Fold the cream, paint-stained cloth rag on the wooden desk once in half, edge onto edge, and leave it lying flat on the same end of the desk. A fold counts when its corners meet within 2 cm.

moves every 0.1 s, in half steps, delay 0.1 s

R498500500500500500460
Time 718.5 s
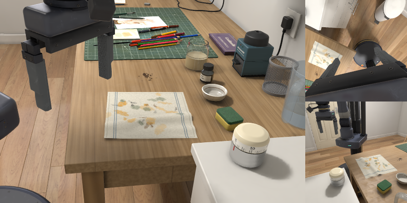C532 R475562353500600500442500419110e401474381

R508506513500494500460
R522518533500484500460
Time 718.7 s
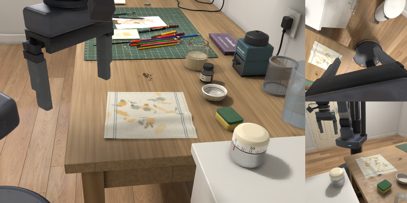C532 R475563354500600500443500418097e401474381

R534530551500476500460
R541538562500470500460
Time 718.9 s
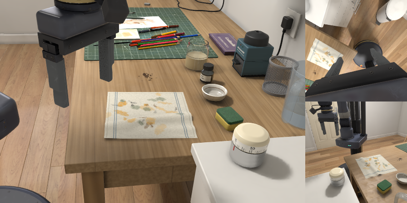C532 R479566359499600500450500413079e405475382

R546542568500468498460
R549548573500466498460
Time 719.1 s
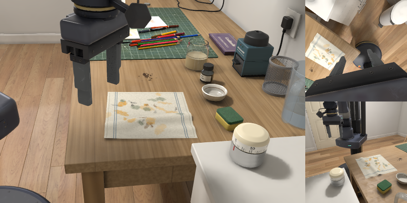C532 R485572369500600500464500407056e409476383

R548554571500466500460
R548558571502468500500
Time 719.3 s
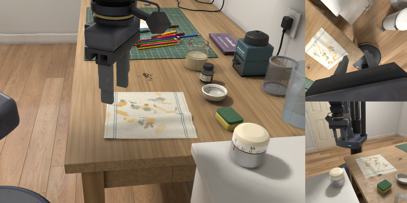C532 R489577375499600499474499403043e416478385

R544562566502470498500
R541568562500470498500
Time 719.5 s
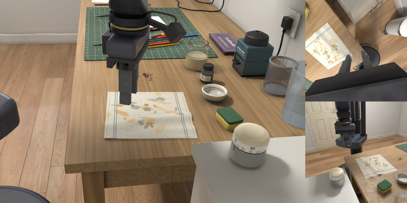C532 R496586384499600500488500401021e422481387

R537574555500472498500
R534578551500476498500
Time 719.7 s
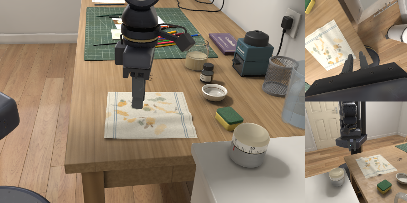C532 R499592389500600500496500400021e429485389

R527580540500480498500
R519578529502486500500
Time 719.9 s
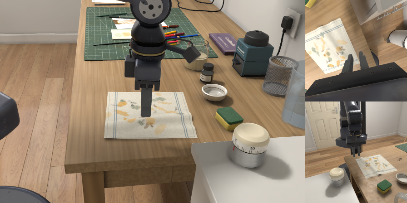C532 R502601394500600499504499400021e435490391

R510570517502492500500
R505558509500496498500
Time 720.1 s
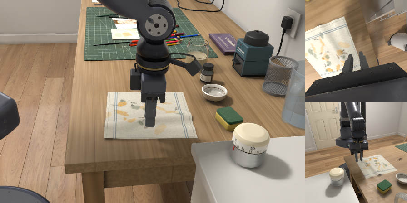C532 R503609396499600500507500400021e440494392

R501538504
hold
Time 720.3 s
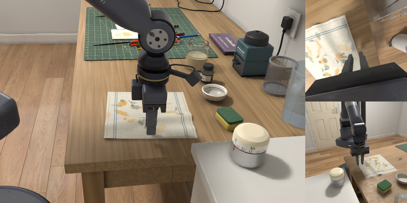C532 R504614396500600500508500400021e443497393

hold
R498498498
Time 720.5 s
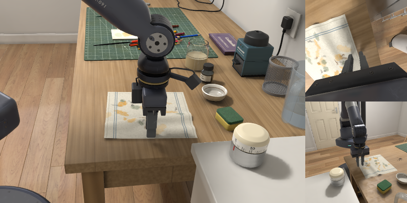C532 R504614396500600500508500400021e443497393

hold
hold
R496498498
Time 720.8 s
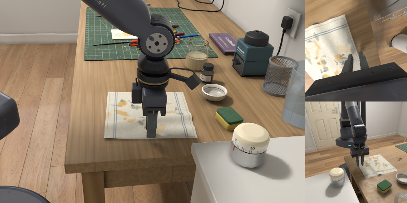C532 R504614396500600500508500400021e443497393

hold
hold
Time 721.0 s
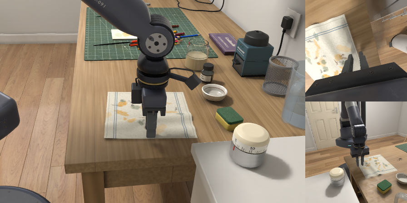C532 R504614396500600500508500400021e443496393

hold
R498500498
R499504496
R499508496
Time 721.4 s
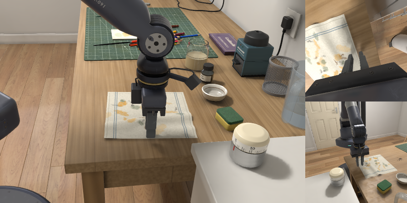C532 R504614396500600500508500400021e443497392

R498510498
R498512500
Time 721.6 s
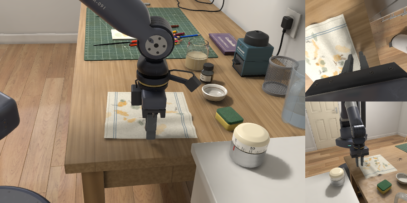C532 R504616395500600500508500400021e443497392

R498510500
R498510500
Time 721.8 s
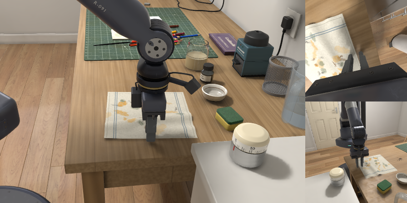C532 R504617395500600500508500400021e444498392

R498510500
R498510500
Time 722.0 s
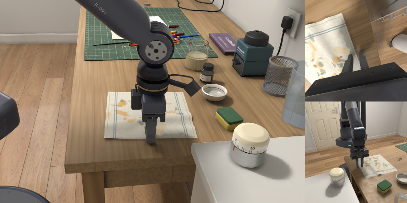C532 R504618395500600500508500400021e445498392

R498498500
hold
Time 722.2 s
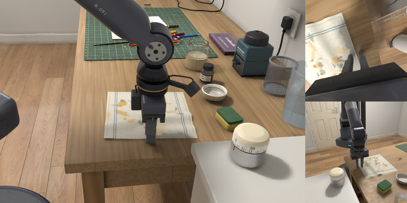C532 R504618395500600500508500400021e444498392

hold
hold
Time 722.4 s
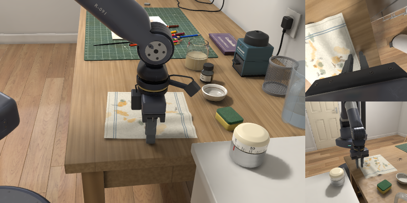C532 R504618395500600500508500400021e444498392

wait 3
R498498498500500500493
hold
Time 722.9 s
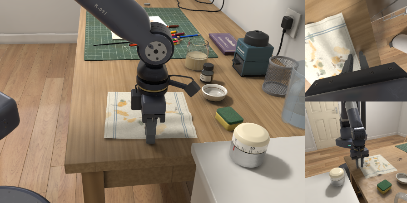C532 R504618395500600500508500400021e444498392

hold
R498502500
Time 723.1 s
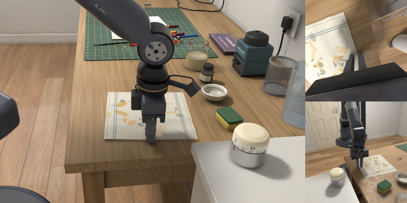C532 R504618395500600500508500400014e444498392

R498502500500500500495
R498502500
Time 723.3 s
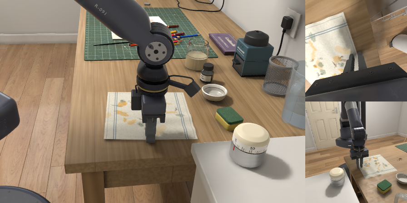C532 R504618395500600500508500400009e445498392

R498502500500500500497
R498504500
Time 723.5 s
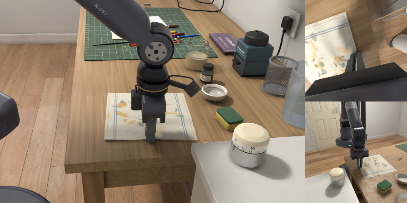C532 R504618395500600500508500400002e445498392

R498504500500500500507
hold
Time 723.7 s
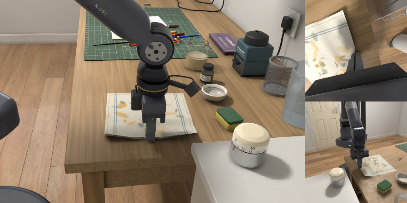C532 R504618395500600500508500400002e445499392

hold
hold
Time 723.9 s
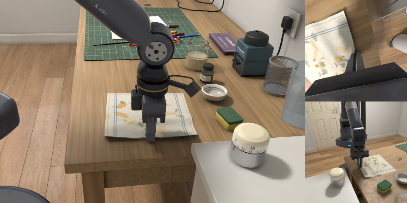C532 R504618395500600500508500400008e445499392

R498504500500500500493
hold
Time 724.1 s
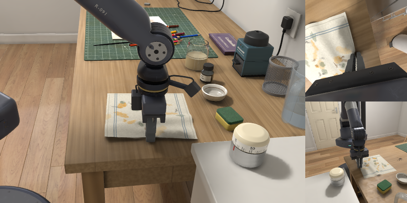C532 R504618395500600500508500400006e445499392

hold
hold
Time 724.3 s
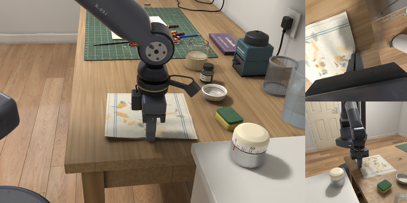C532 R504618395500600500508500400002e445499392

hold
hold
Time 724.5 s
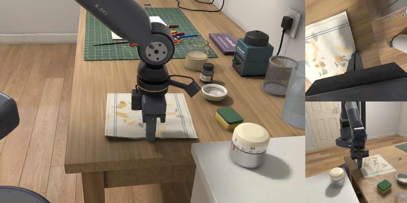C532 R504618395500600500508500400002e445499392

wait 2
R498498500492500499500
R498490502482500498500
R498482504474500499500
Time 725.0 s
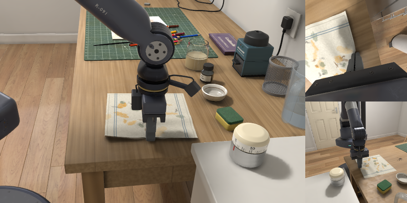C532 R504618395500600496508496400002e444498394

R495476505468500498500
R497474508464500495500
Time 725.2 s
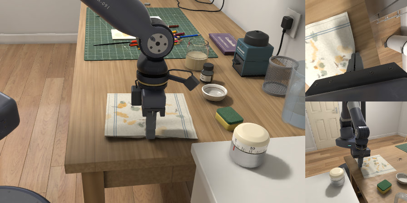C532 R504616396501599485508485401002e443498398

R498474512462500495500
R498472516462500497500
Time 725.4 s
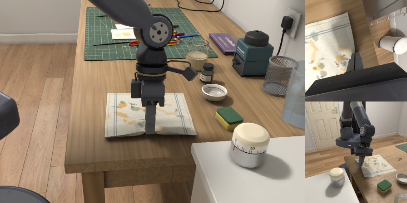C532 R503613397503596472508472404002e442497403

R497470520462500497500
R497468522464500497500
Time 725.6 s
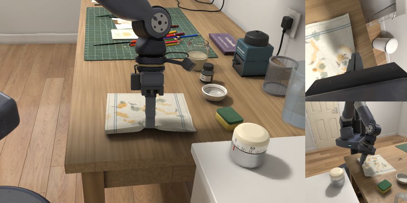C532 R503610399504591459507459409002e442498408

R495470526466500498500
R494474531472500498500
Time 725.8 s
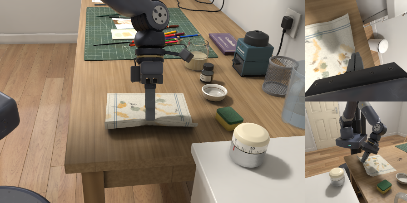C532 R503607402505585447507447416001e442500413

R496480532482500500500
R497486520490500499500
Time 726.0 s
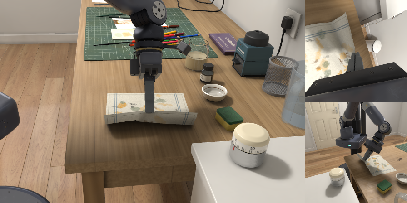C532 R503604406505579439507438422001e441501416

hold
hold
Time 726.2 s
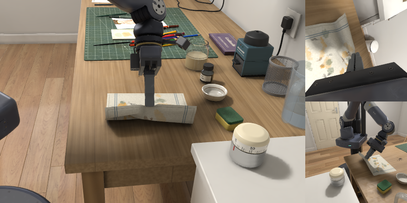C532 R503603407506578437506437423001e441501417

hold
hold
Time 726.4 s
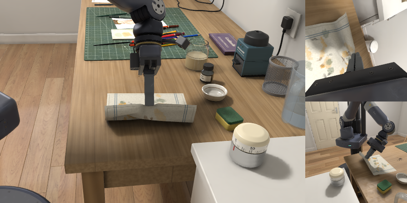C532 R503603407506578437506437423001e441501417

hold
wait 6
R499500510502500500500
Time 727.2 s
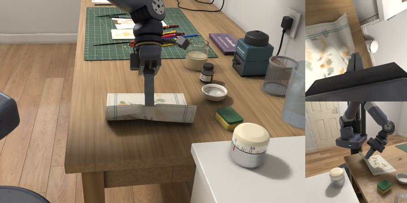C532 R503603407506578437506437422001e441501417

R499500520506500501500
R498504528512500502500
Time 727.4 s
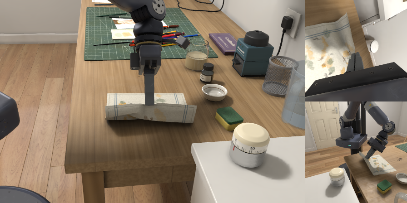C532 R503603410505580440507440421001e441501418

R496508530516500502500
R496514532520500503500
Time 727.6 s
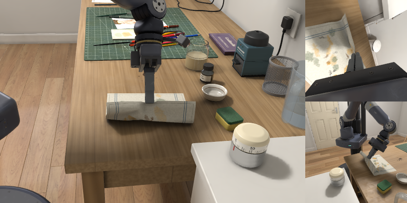C532 R502604413505582444507443418001e441501418

R496518532520500501500
R496522532520500501500
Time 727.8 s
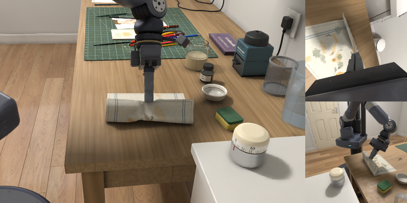C532 R502607417504587452507451413001e441501418

R495524536520500503500
R495524540518500502500
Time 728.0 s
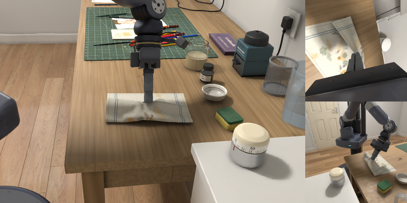C532 R502610421503591458508458410001e441501418

R496522548512500500500
R495516554
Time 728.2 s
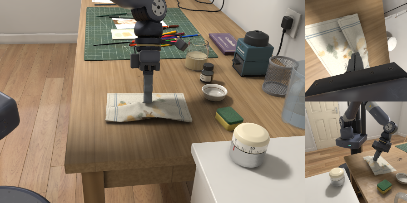C532 R501612425503592461508461408001e442503420

R495514558498500500500
R493510558486500500500
